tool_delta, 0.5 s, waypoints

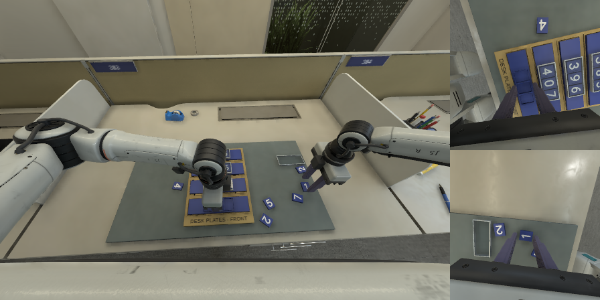R 319 527 253, 0 100 0, 0 0 -100, 45. L -29 510 179, 0 100 0, 2 0 100, 44. Base. Head 0 52. Camera 575, 0 79 61, 100 0 0

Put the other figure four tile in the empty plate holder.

R500500500 L573533490501500589500 B500500500
